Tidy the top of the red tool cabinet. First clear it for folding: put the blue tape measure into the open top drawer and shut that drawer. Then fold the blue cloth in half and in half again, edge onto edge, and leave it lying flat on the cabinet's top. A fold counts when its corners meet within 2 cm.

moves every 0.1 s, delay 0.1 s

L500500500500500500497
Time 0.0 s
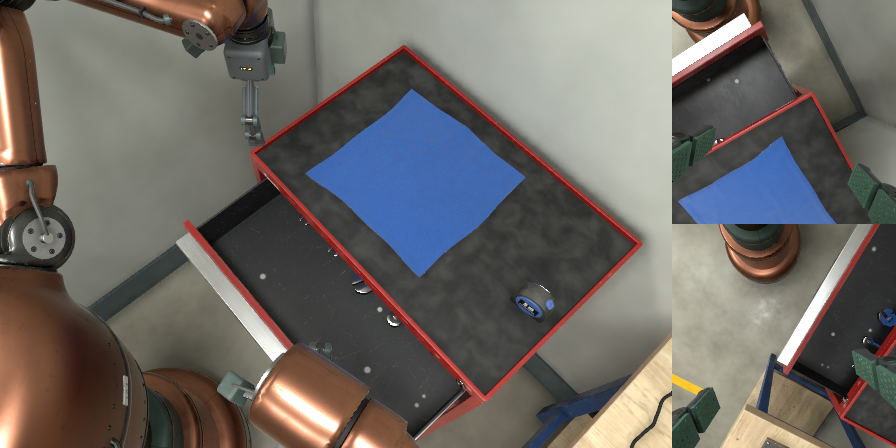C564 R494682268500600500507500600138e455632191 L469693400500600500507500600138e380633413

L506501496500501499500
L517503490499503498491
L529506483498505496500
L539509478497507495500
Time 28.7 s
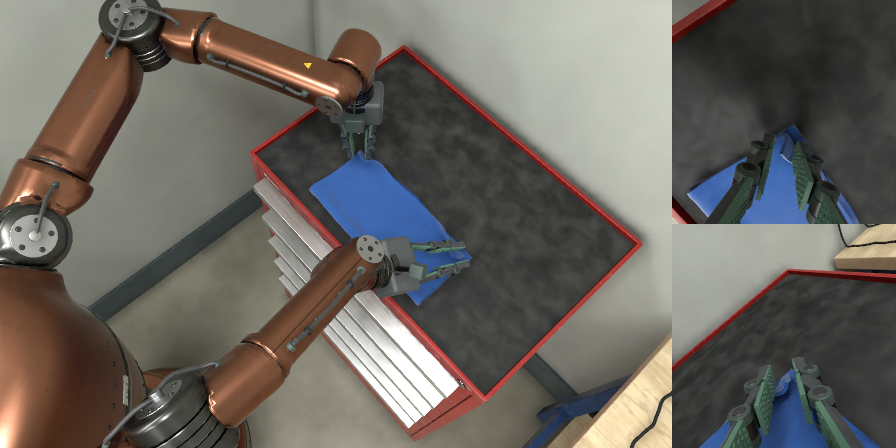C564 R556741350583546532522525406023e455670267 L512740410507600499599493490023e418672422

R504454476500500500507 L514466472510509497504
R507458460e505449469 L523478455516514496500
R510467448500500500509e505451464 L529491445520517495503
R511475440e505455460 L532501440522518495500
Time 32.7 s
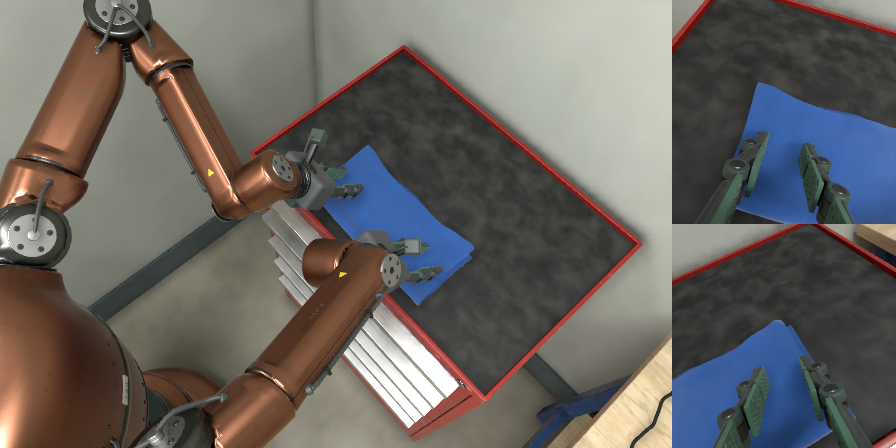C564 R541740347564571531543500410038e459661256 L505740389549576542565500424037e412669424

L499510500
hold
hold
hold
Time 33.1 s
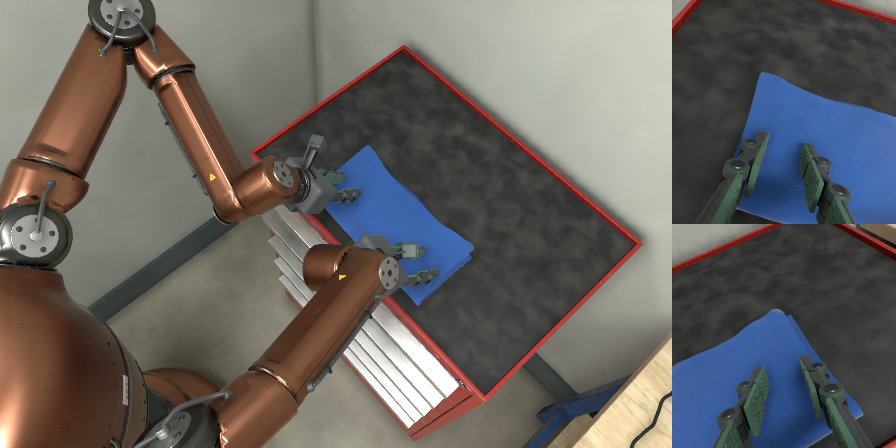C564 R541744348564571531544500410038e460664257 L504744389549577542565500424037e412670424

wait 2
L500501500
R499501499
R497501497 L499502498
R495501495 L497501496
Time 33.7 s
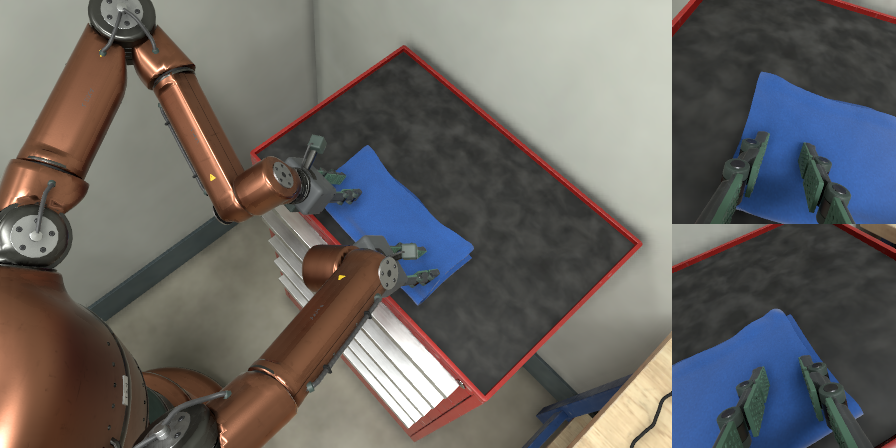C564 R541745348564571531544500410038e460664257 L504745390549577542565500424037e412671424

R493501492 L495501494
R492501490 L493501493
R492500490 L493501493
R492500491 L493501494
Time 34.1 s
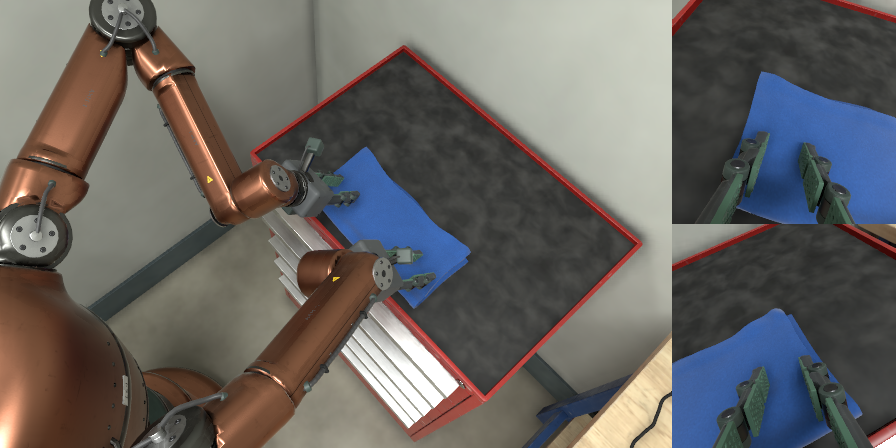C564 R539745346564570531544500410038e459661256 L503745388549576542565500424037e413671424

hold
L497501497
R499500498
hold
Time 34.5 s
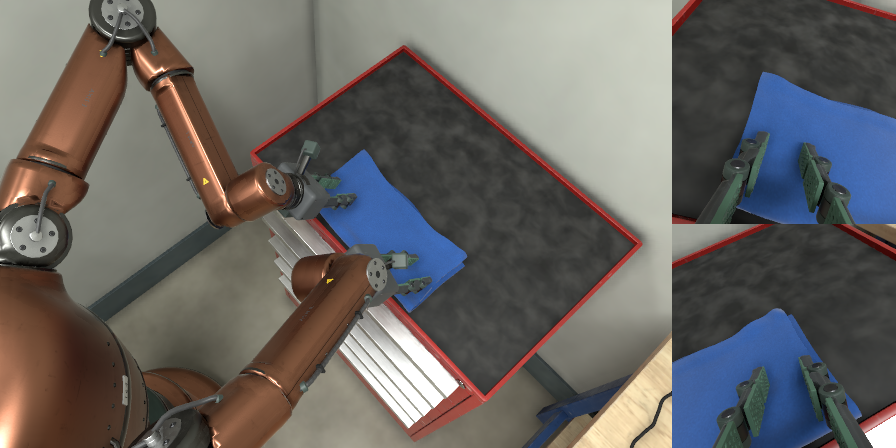C564 R537745344564570531544500410038e459658255 L502745387549576542565500424037e413671424

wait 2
R502500501 L500501500
R504500503 L501501501
R505500504 L502501501
R506499505 L502499502
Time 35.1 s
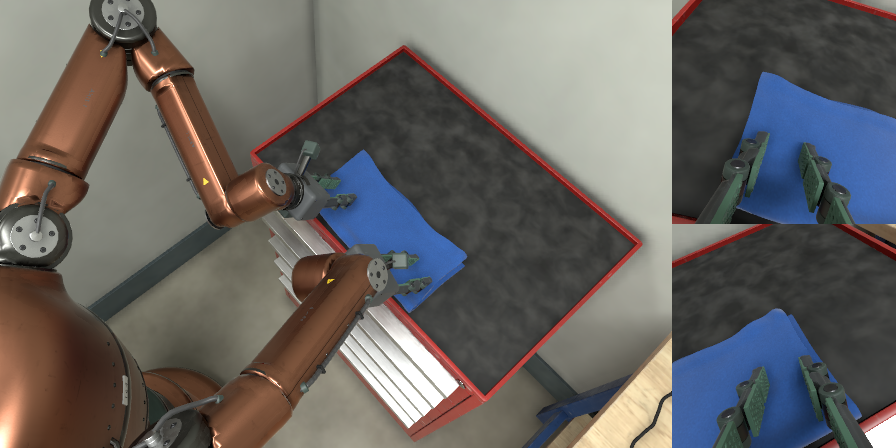C564 R537745344564571531544500410038e459658255 L502745387549576542565500424037e413671424

R505494504 L502492502
R504486503 L502484503
R508479503502498499500 L505478509499501500500
R514476505503495498500 L509477517498503500500
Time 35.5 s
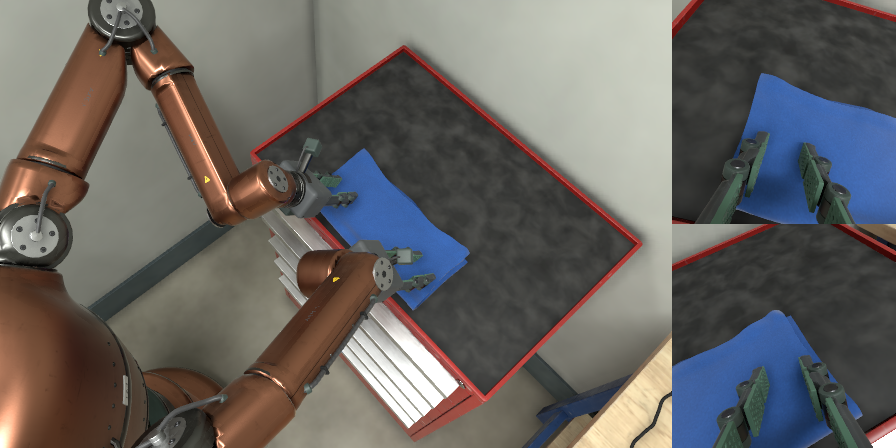C564 R539744345563571531544500410038e460660255 L502743388549577542565500424037e412670424

R524482509506491496500 L514483528498504499500
R532489512507488495500 L517489536497506499500
R537495515508486494500 L519494540497506499500
R538497515509486494500 L519495541496507499500
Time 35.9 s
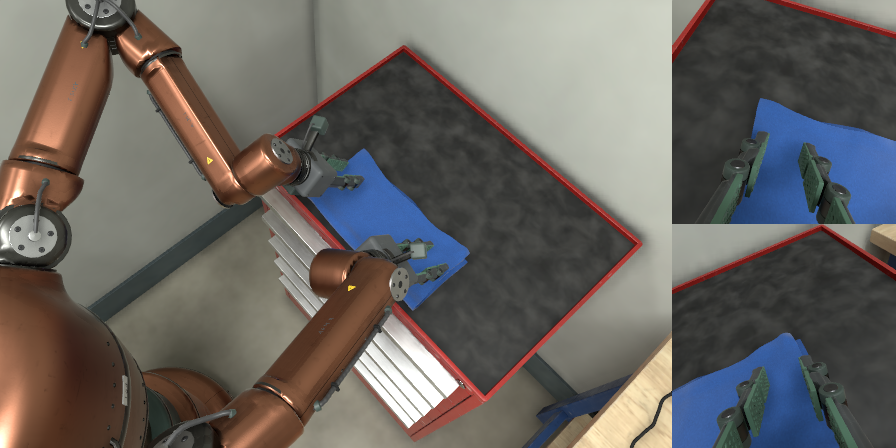C564 R545737348563567539551502414038e462663252 L506737395550577538562498422037e406664425

R536497513508487494500 L518495538497506499500
R532498510508489494500 L516496534497506499500
R526498508506491495500 L513497527498505499500
R520500505505493496500 L509498520
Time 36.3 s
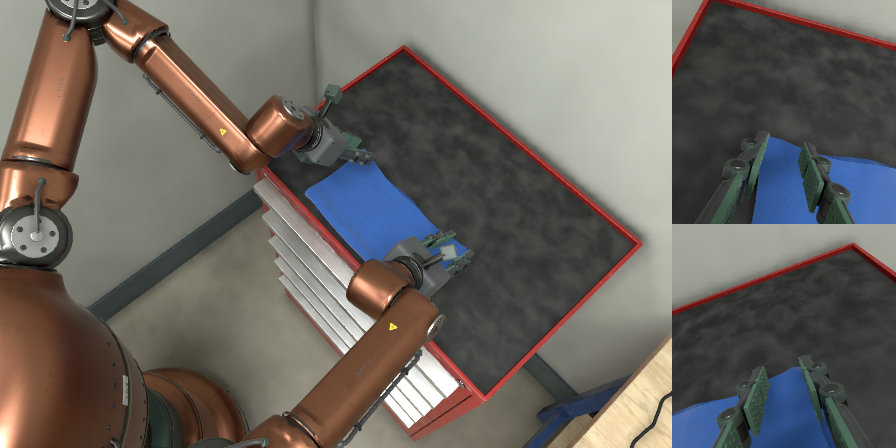C564 R556736353560561553563506422038e465680250 L512736407553579532557495418037e400660424

R512500503 L505498512499502499500
R506500501
hold
hold
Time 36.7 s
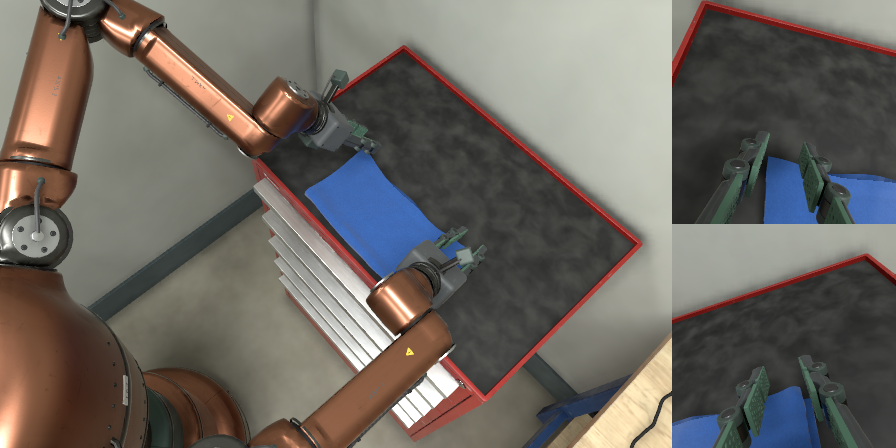C564 R561736354558557559568507427038e464689252 L515736413555579529554493416037e398658424

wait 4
L499500499
hold
hold
hold
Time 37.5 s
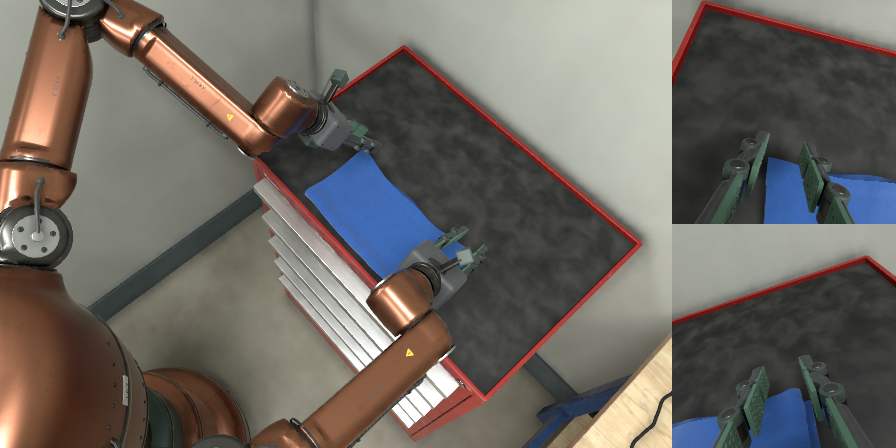C564 R562736354558556559568507427038e464690252 L515736413555579529554493416037e398658424

R500506499 L500506499
R500514499500499500500 L499513498
R499521498 L499520498
R499523499 L499523499
R499521498501499500500 L499522499
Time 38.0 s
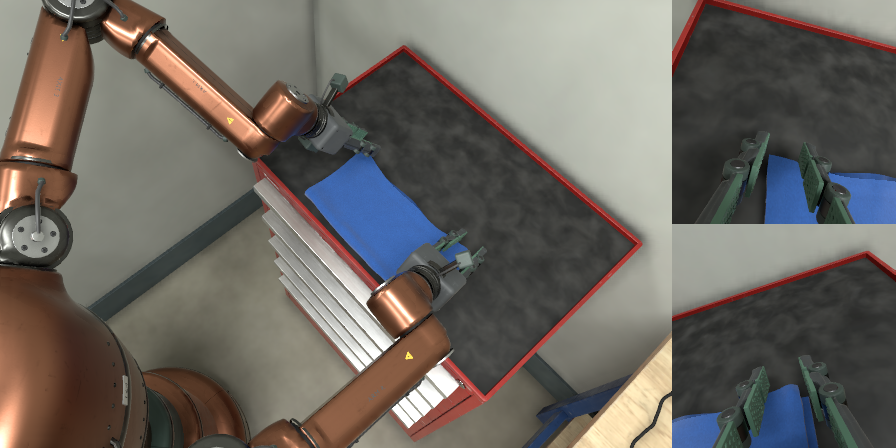C564 R561740354558556559568507427038e463692252 L515739412555579529554493416037e399659425

R500519498 L499519499
R500513498 L499513498
hold
R499502500
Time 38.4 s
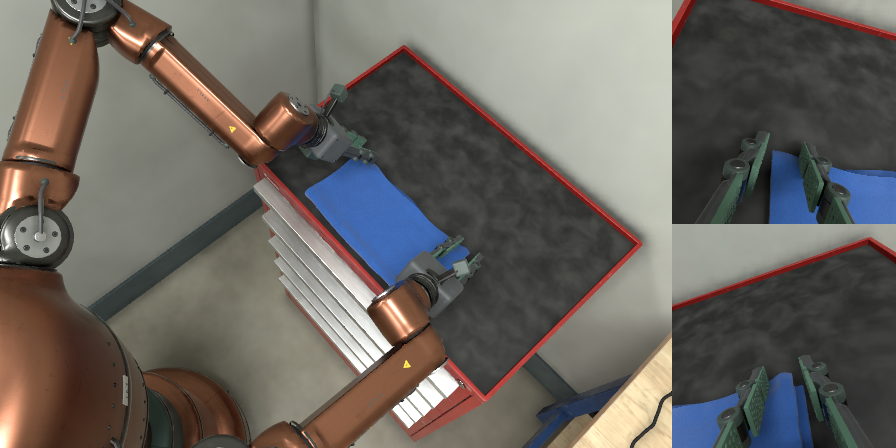C564 R561746353557556560569508428038e462697253 L515746412555578529554493416037e401662425

R499502500499500500500
hold
hold
hold
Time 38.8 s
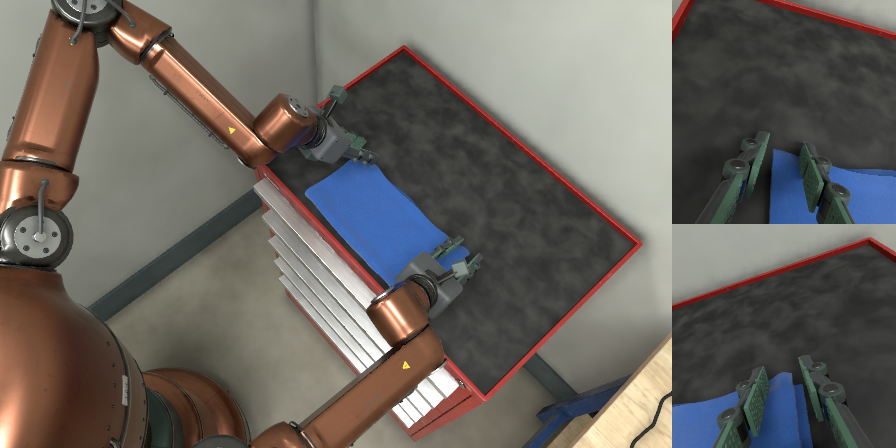C564 R561746353557555560569507428038e462698253 L514746412555578529554493416037e401662425

R498502502500500500487 L501502497500500501488
R495502504500500500475 L503502495500500501476
R493502506 L504502493
R493502507500500501469 L505502492500500501463
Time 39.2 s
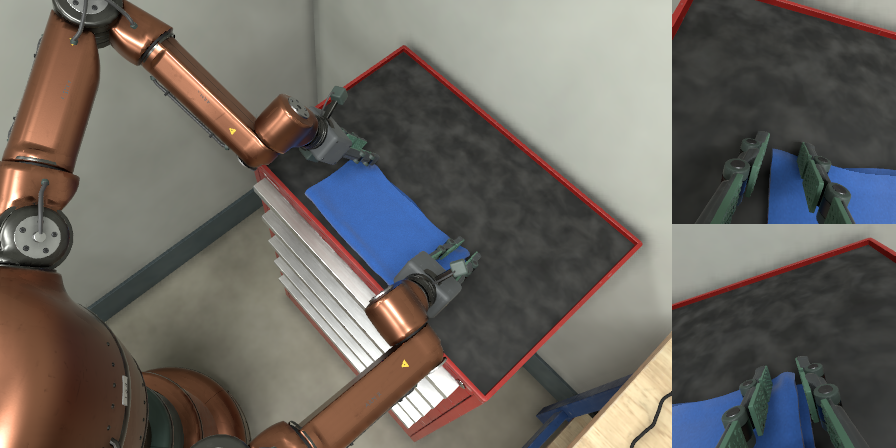C564 R561746354558555560569507428027e462697253 L515746411555578529554493416037e401662425

R494502506 L505502492
R494501505 L505501492
R495496502 L502496493500500500500
R495490499 L499490494
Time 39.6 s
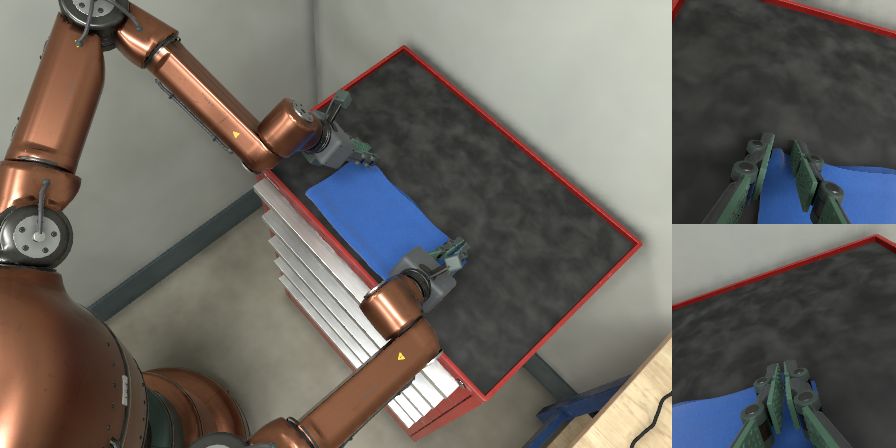C564 R559746356557555560569507428005e462697253 L516746409555579529554493416022e403664425

R495485497 L496486495
R496483496 L496483496
R497487496 L496487497
hold
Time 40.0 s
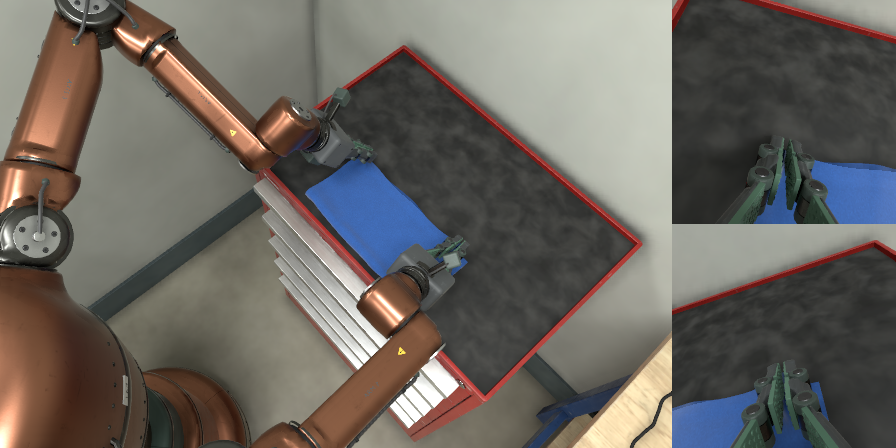C564 R557742356557556560569507428004e464692250 L515742408555578529554493416003e402663425

hold
R499499500
hold
hold
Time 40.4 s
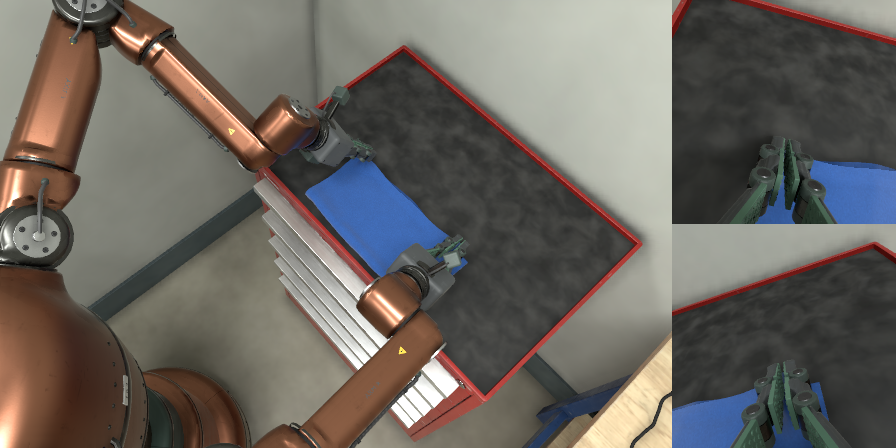C564 R557741355557556560569507428004e465690249 L515741408555579529554493416003e402662425

hold
R494488495 L495488496497500504500
R488476489 L490476491493500508500
R481462482 L483462485490500512500
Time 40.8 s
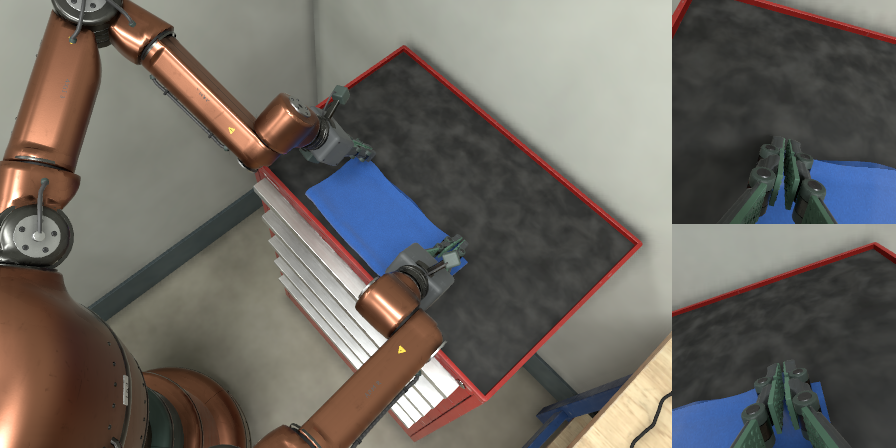C564 R557740355557555560569508428004e465689249 L515740407554580528554493416003e402662425

R474458476499499500500 L478457480488500514500
R470458473e502427465 L474457475488500514500e495490498
R467461471e495426468 L470460473488500514500e492489497
R464465469e489427471 L466466470490500512500
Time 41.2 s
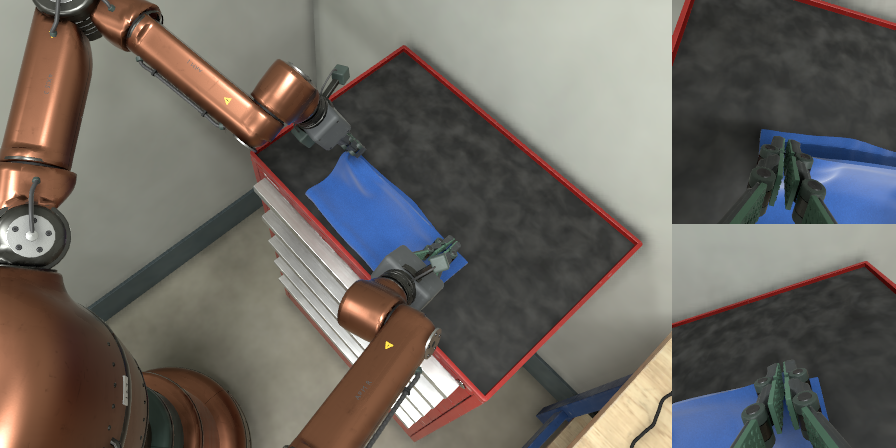C564 R549727348558555560569507428004e468669238 L508727401542589517556490417003e398656424

R462470467e484430475 L464470469491500511500
R465476470e482440480 L467477471493500509500
R471483475e482452486 L473482476495500507500
R481490484e488471491 L483489485
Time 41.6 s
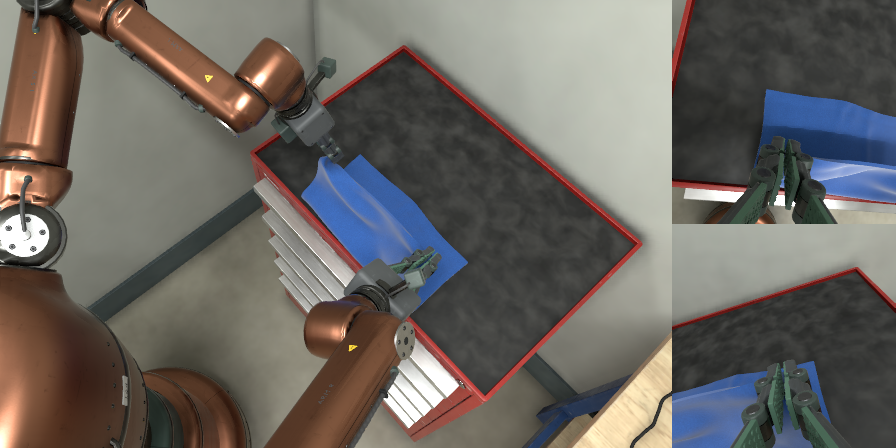C564 R539718339558555561569507428004e464646230 L498718393533594509557488418003e395653423

R490495491499500501500e494486495
L497498497499500501500
R499499499
hold
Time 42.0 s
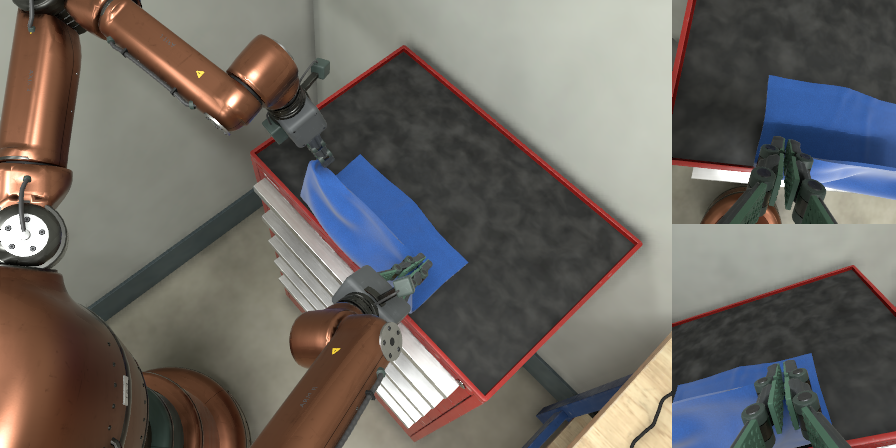C564 R534716335557556560569507428004e460638228 L494715389529595507557489418003e393652423

hold
hold
hold
hold
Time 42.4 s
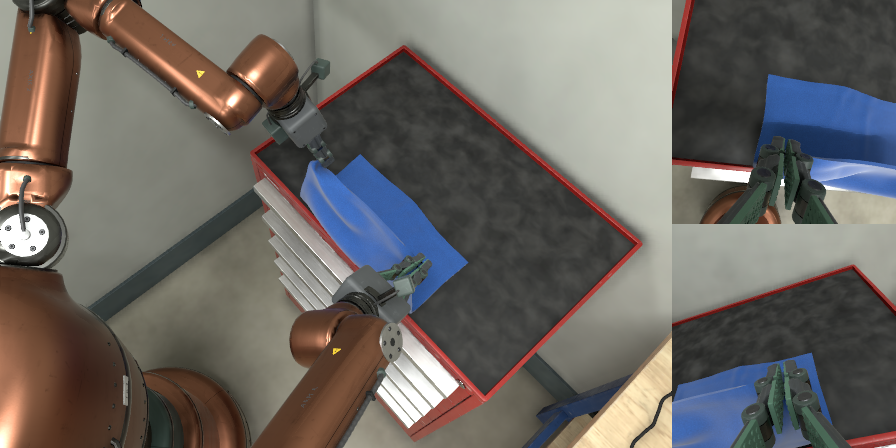C564 R534716336557556560569507428004e461638228 L494715389529595506557488418003e393652423

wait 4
R509507506 L509507507502500498500
R518515513 L518515514504500495500
R527525521 L527525521507500492500
R533531525 L532531524508500490500
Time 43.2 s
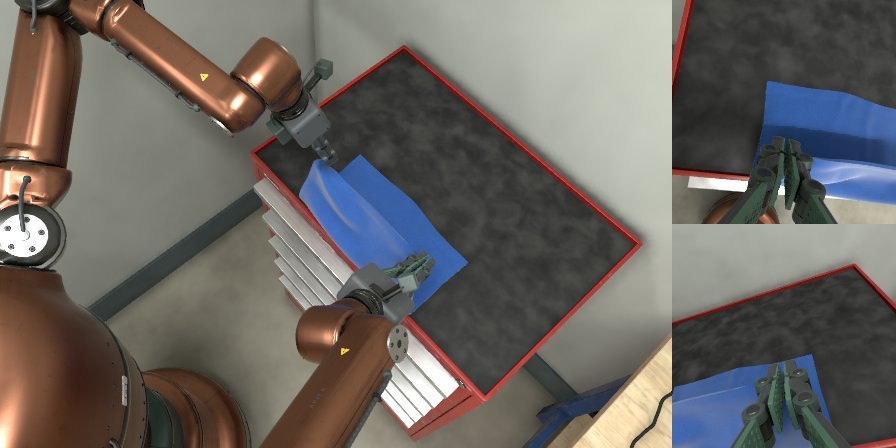C564 R537718338557556560569507428004e462642228 L497718392532594509556489418003e394653423

R532534525 L530534524510500488500
R529535523 L527535522511500487500
R525535520 L522535518511500487500
R522534518 L519534516510500488500
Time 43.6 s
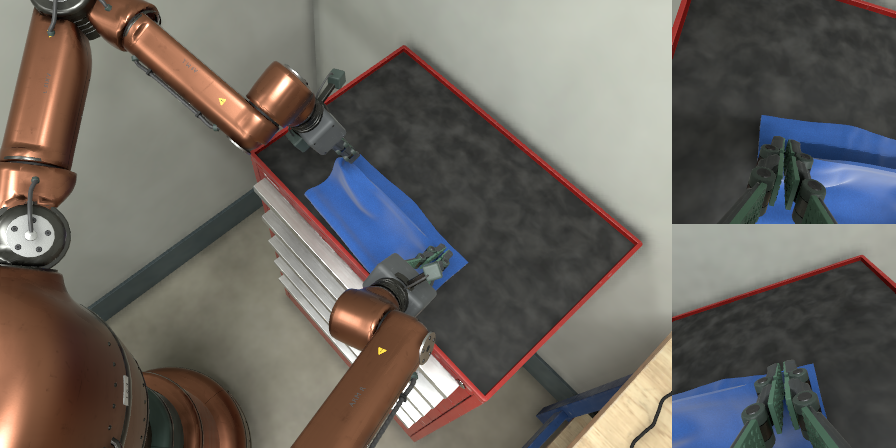C564 R547729346556557560569507428004e468662234 L507729400542589519555491417003e398656424

R519531516 L515532513509500489500
R516528514 L513528511508500490500
R513524511 L511524509506500492500
R510520508 L508520507
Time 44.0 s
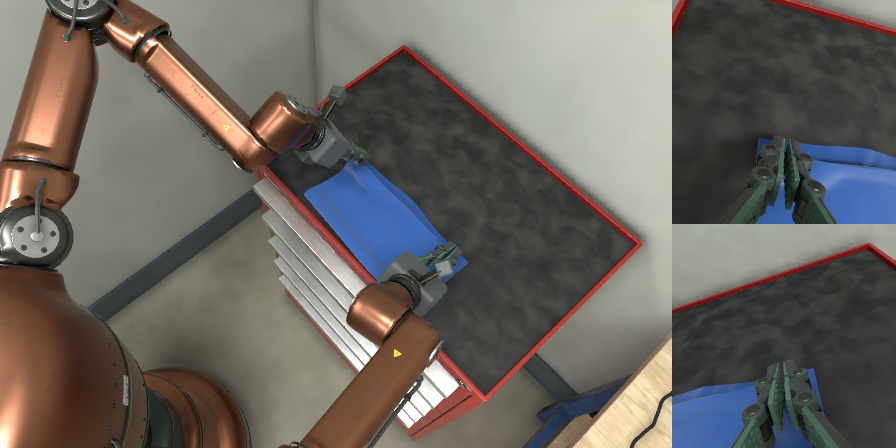C564 R553740351556557560569507428004e468679240 L512739404552581527555493417003e400660424

R506513505 L506513504
hold
hold
hold
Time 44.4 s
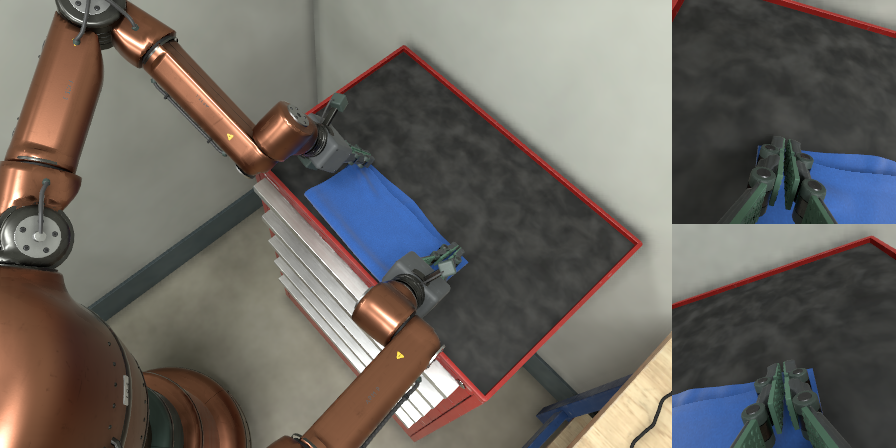C564 R555744353557556560569507428004e467687245 L514743406555579529554493416003e402663425

hold
R501499499500500500511 L498500502500500500512
R503499497500500500518 L497499503500500500519
R504498496 L496498505
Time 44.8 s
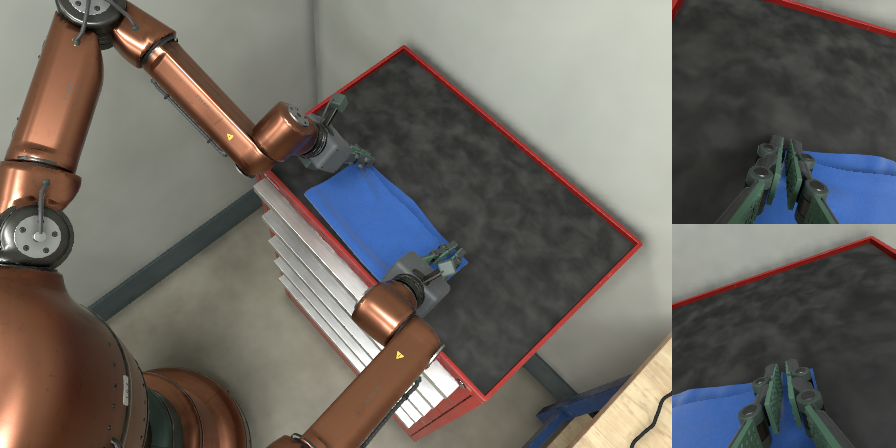C564 R556744353557556560569507428011e467688245 L514743406555579529554493416009e402663425

R504496495500500500511 L497495504500500500512
R503485496 L497487503
R502471495500500500505 L497476500500500500507
R502457488 L489469493499498499500
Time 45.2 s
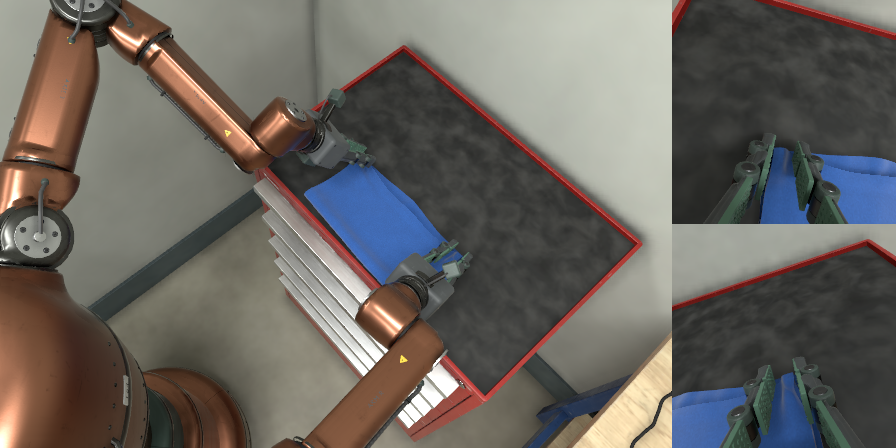C564 R557742351557556560569507428026e467688244 L513741407555579529554493416024e401661425

R503449477500500500506 L479470485498496499508
R506450464 L468482479497493498500
R508453454500500500506 L463495475496492498504
R510457448 L466504477496492499500
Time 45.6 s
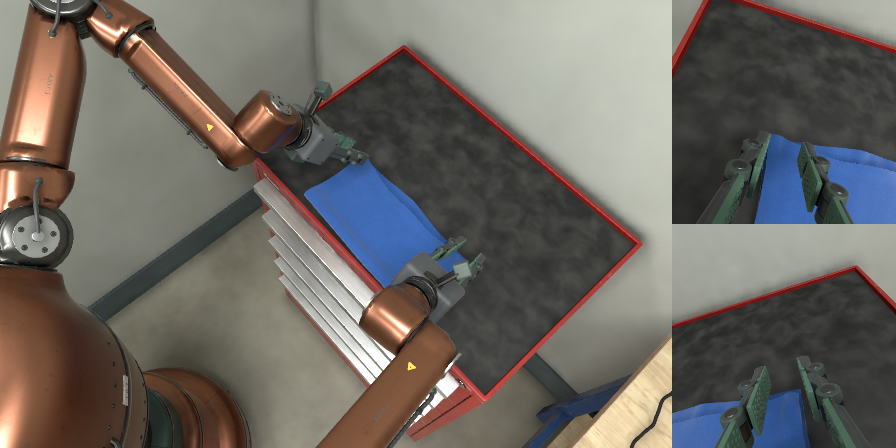C564 R558727344558556560569507428035e469677237 L507733403555579529558490419036e396656424

R510459446500499500507 L472506482496494499500
R510460445 L483504488
R510461445500499500507 L491502494
R510460445
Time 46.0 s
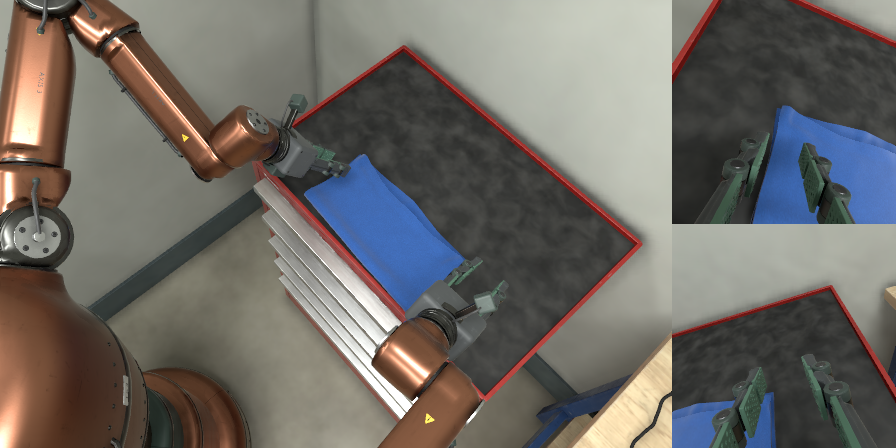C564 R561713327557556560569507428046e471668220 L498735398554579530563486423038e391653423

R510460445500500501506
R510460445
R510460445500500501506
R510460445
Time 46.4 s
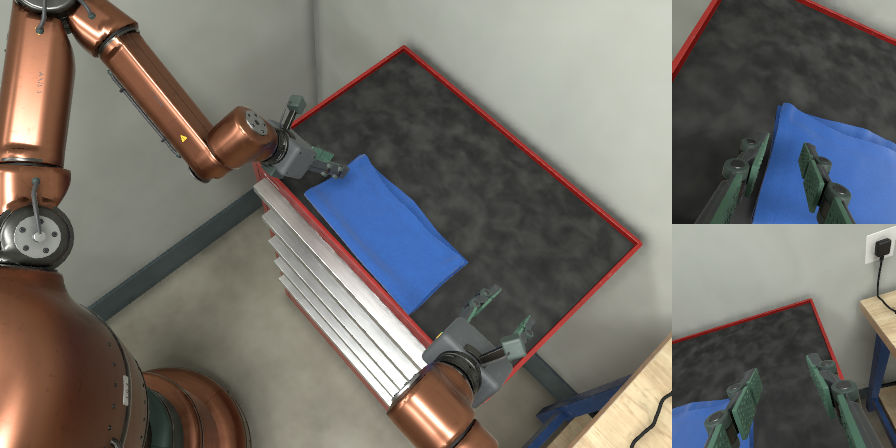C564 R564702312557556560569507428054e470663206 L498735397554579529563486424038e391652423

R510460446500500500506
R510461448
R509465452500500500503
R508471461
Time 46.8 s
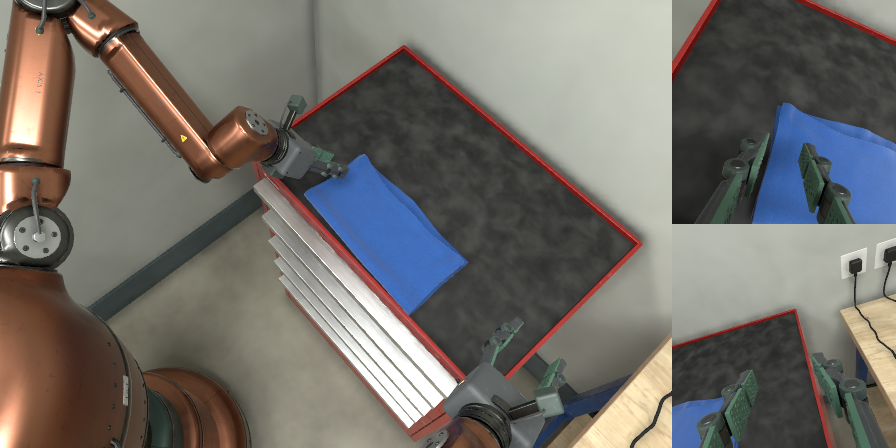C564 R568688292557556560569507428065e467660194 L498735397554579529563486423038e391652423

R505479472
R503488483
hold
hold
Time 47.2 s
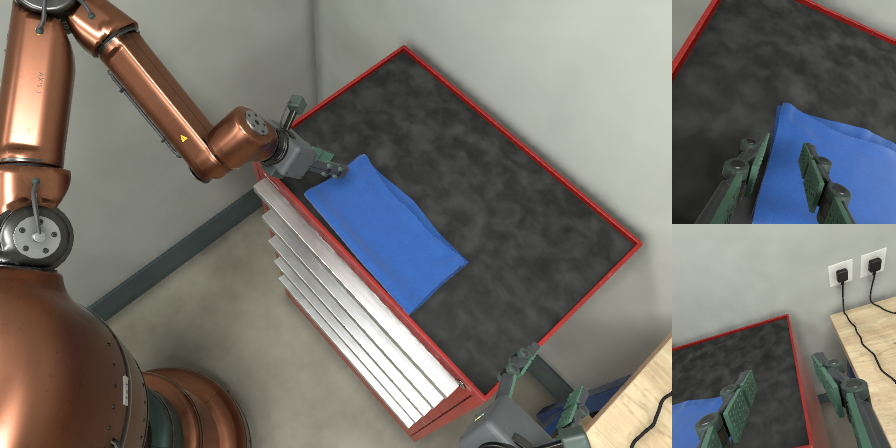C564 R569682283557556560569507428066e466659189 L498735397554579529563486424038e391652423

hold
hold
L500507499
L501515499
L502522499
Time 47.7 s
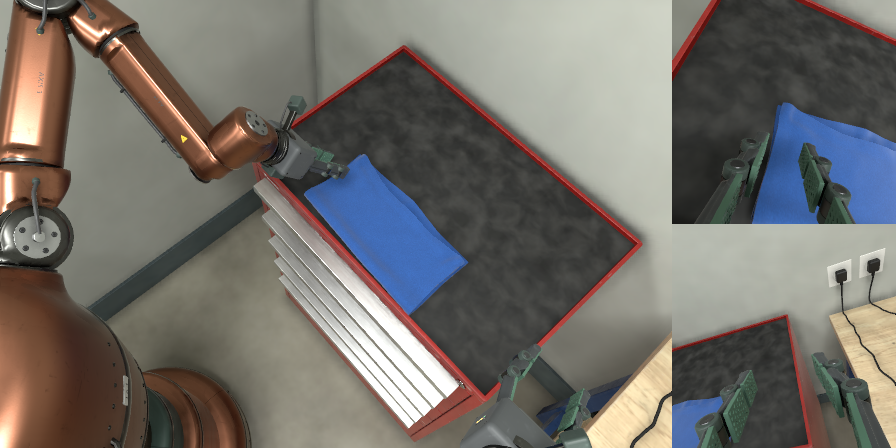C564 R569681283557556560569507428066e466659188 L498736397554579529563486424038e391653423

L503524499500501500500
L502523499
L502521498
L501514499
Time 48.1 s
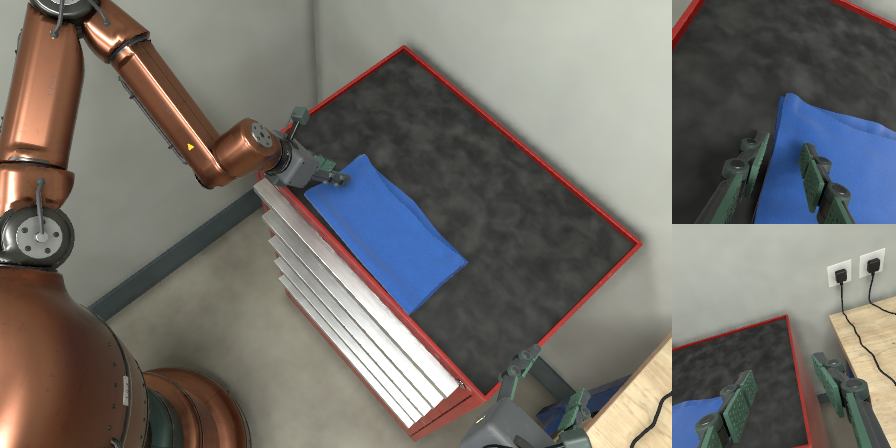C564 R569681283557556560569507428066e466659188 L499743397554579529562486423038e395656424

hold
hold
hold
hold
L502503498500500500488
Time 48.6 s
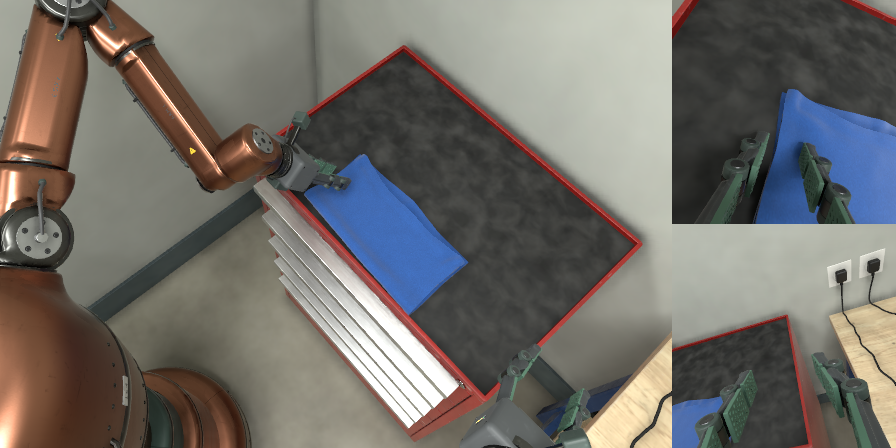C564 R569681283557556560569507428066e466659188 L499745397554579529562486423038e396658424

L503503496500500500475
L505502494
L506502492499500500468
L506501493
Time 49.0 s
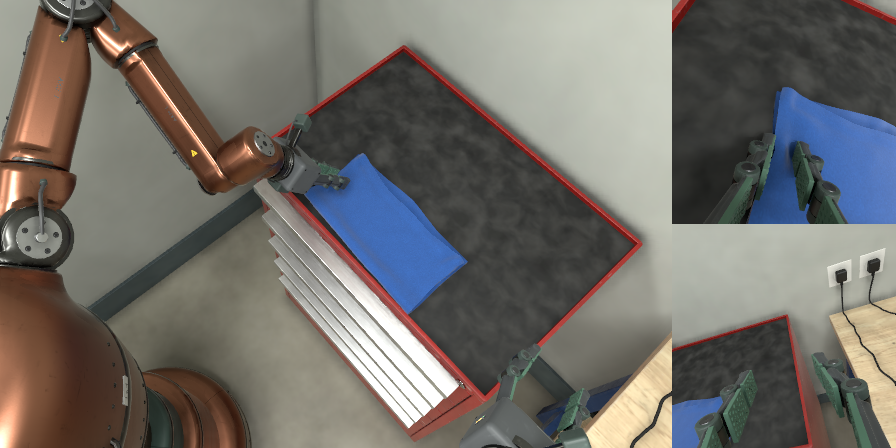C564 R569681283557556560569507428066e466659188 L500746395554579530562486423019e397659425

L504500494
L504495495
L504490495
L504485494
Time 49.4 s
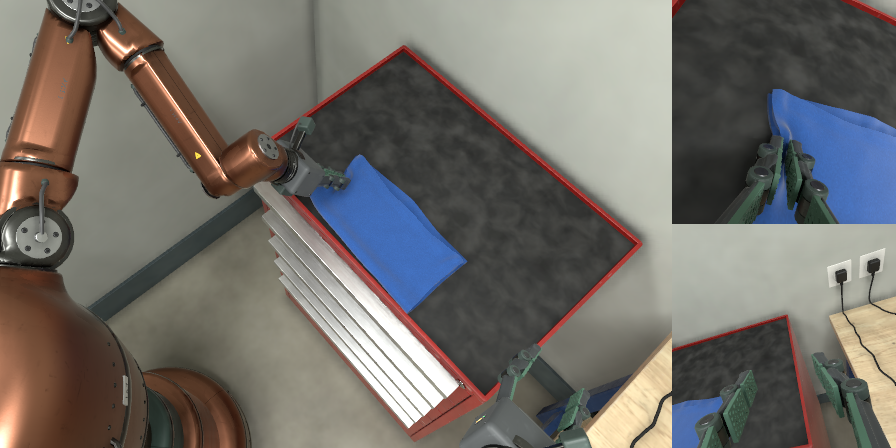C564 R569681283557556560569507428066e466659188 L502745394554579529562486423006e400661425

L503484495
L502488496
hold
hold
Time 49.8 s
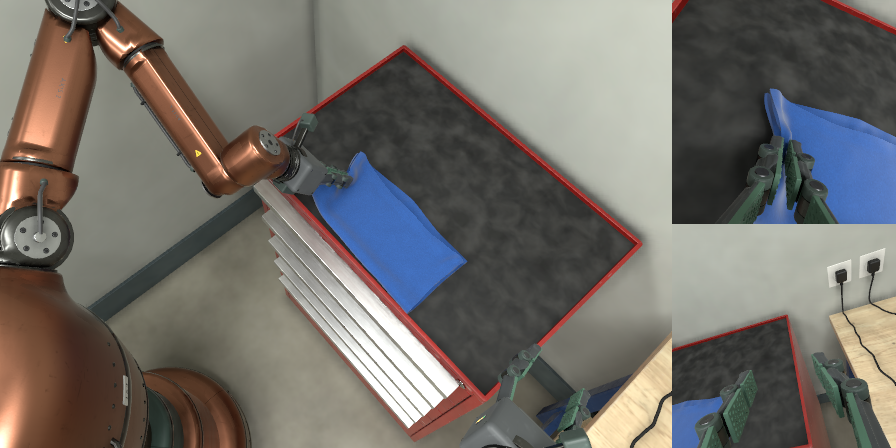C564 R569681283557556560569507428066e466659188 L503741392554579529562486423006e400660425

hold
hold
L505490493503501502500
L512480485505501504500e525510498
L520468475508500507500
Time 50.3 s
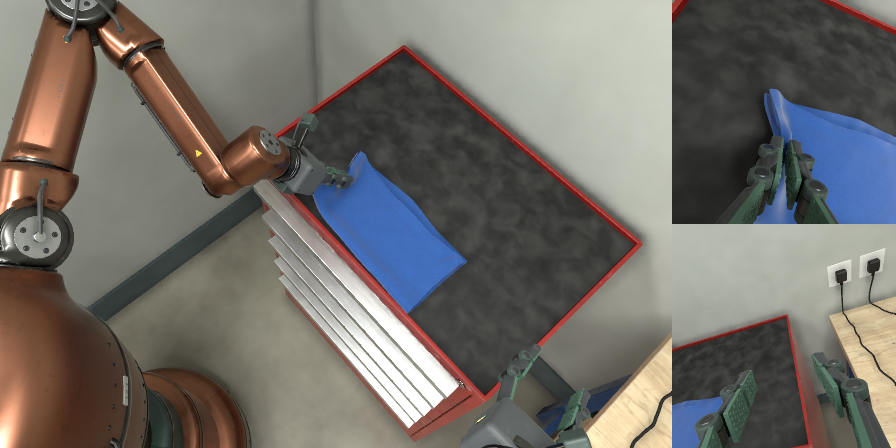C564 R569681283557556560569507428066e466659188 L503740392554579529562486423006e400661425

L526462468511500509500
L529461464514500512500
L531463462518500514500
L532466459521500517500e598518454
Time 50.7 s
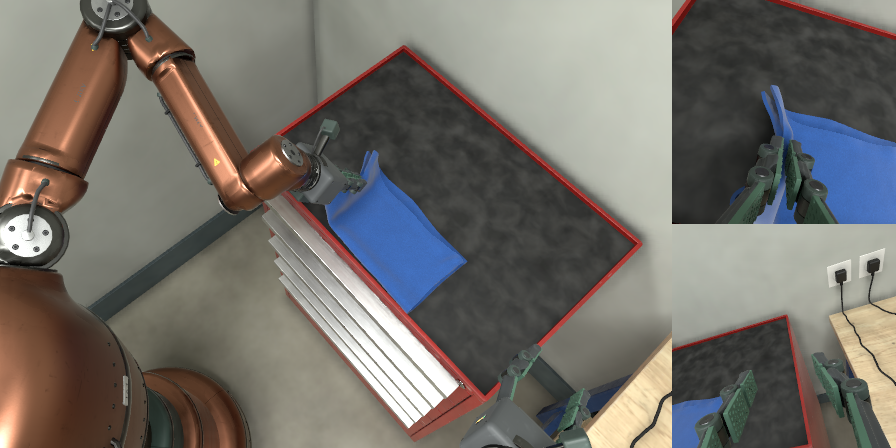C564 R569681283557556560569507428066e466659188 L510730383547580537562499422005e416667422

L533471456523500518500e598505439
L535478454525500520500e593489427
L536487453527500521500e586477414
L536498453528500521500e576471405
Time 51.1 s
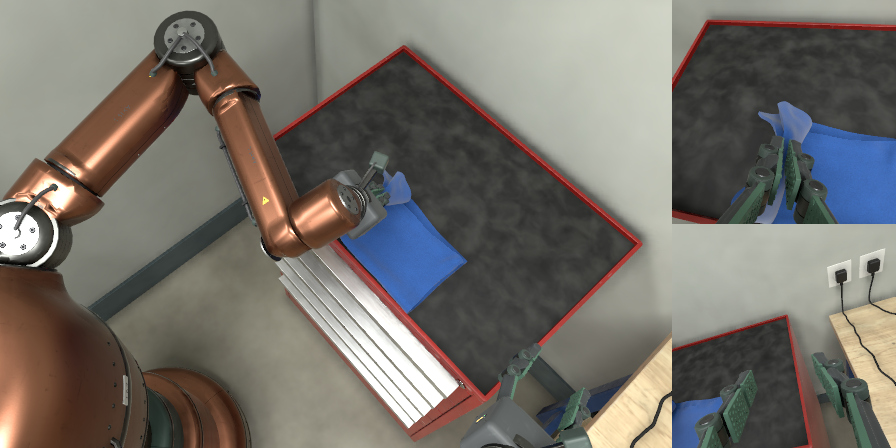C564 R569681283557556560569507428066e466659188 L521721370532577555559529425005e447670406

L535508454529500521500e566474397
L533515458527501520500e554482396
L531521461524501518500e543496400
L528526465518501514500e531504411
